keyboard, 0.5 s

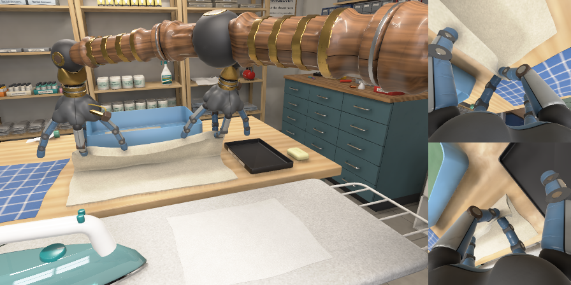R 4 317 944, -18 94 28, 28 32 -90, 1, tips 0 -13 178, 115 0 177, -2 8 174, -116 0 177. L -400 318 810, -11 98 17, 31 20 -93, 1, tips 0 10 177, 116 1 176, -3 -10 176, -116 0 177. Camera 424, -1 35 94, 100 2 0

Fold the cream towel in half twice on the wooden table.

R> d22 f20 s54 k9 l6 x1 L> d21 f21 s52 k7 l5 x1
